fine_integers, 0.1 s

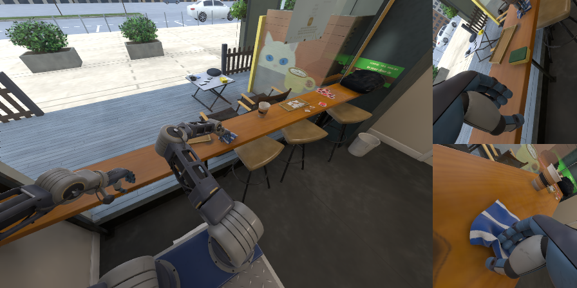R 743 -429 20, 1 -2 -100, 30 -96 2, 26, tips 13 20 105, 18 59 105, 3 59 105, -11 59 102. L 540 132 196, 0 0 -100, -75 67 0, 28, tips 12 -19 104, 18 -60 105, 3 -59 105, -10 -60 102. Head -28 46. Camera 133 -38 713, 61 -33 -72, -48 -88 0
74289,-42870,1956,30866,4671,45,2609,1265,2016,10451,1759,5888,10543,325,5883,10520,-1051,5884,10249,54018,13192,19631,12817,-28667,14,2773,1243,-1928,10432,1790,-5990,10518,318,-5931,10528,-1046,-6044,10230,-4969,7973

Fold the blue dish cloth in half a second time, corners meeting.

74251,-42893,1264,30868,4670,44,2603,1278,1986,10432,1760,5870,10489,327,5891,10525,-1049,5900,10253,54012,13199,19629,12802,-28673,-8,2801,1230,-1930,10435,1793,-5993,10516,320,-6014,10557,-1043,-6048,10227,-4967,7972
